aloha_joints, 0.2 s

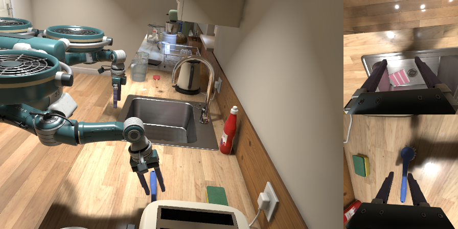R joints 84 29 -72 40 -107 75 96, 540 -275 980, 34 2 -94, -94 -6 -34, 40. L joints 84 67 -72 112 92 -102 44, 309 277 1015, 0 0 -100, 0 100 0, 80. Torso joints 579. Camera 535 -920 1576, 4 89 -45, 99 1 11
[1.464, 1.169, -1.256, 1.946, 1.612, -1.788, 0.775, 1.00, 1.458, 0.507, -1.259, 0.707, -1.867, 1.314, 1.678, 0.50, 0.579]

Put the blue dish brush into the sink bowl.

[1.464, 1.169, -1.256, 1.947, 1.613, -1.788, 0.775, 1.00, 1.429, 0.504, -1.261, 0.699, -1.870, 1.283, 1.675, 0.50, 0.579]
